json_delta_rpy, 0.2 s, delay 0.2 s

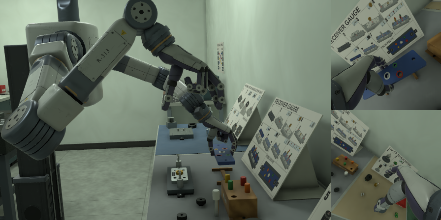R 433 -442 355, 0 0 -100, 100 0 0, 96, tips 15 -12 123, 23 106 124, 6 106 125, -10 40 66, -21 39 59. L 560 37 100, 0 0 -100, -100 -1 0, 52, tips 15 -14 124, 24 -81 125, 7 -81 125, -10 -41 57, -22 -41 52. Base. Camera 394 -1227 475, -3 99 -16, 100 2 -5

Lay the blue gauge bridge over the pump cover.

{"left": {"position": {"x": -44.9, "y": -8.0, "z": 0.9}, "grip": 0.39}}
